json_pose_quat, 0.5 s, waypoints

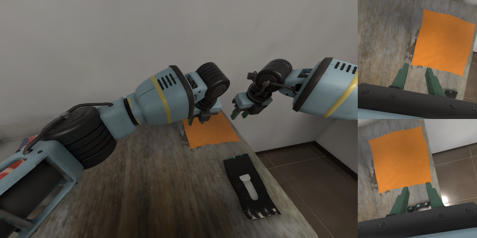R 650 -243 920, 34 7 -94, 20 -98 0, 39. L 614 -67 920, 34 7 -94, 20 -98 0, 39. Base. Head 0 40. Camera 216 0 1267, 76 0 -64, 0 -100 0
{"right": {"position": [0.650, -0.243, 0.920], "rotation": [0.018, -0.980, -0.099, -0.174], "gripper": 0.039}, "left": {"position": [0.614, -0.067, 0.920], "rotation": [0.018, -0.980, -0.098, -0.173], "gripper": 0.039}, "base": [0.000, 0.000, 0.000], "head": [0.000, 0.701]}

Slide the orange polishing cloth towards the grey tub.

{"right": {"position": [0.650, -0.243, 0.919], "rotation": [0.018, -0.980, -0.096, -0.173]}, "left": {"position": [0.615, -0.066, 0.920], "rotation": [0.018, -0.980, -0.097, -0.172]}, "base": [0.005, -0.020, 0.002], "head": [0.002, 0.701]}
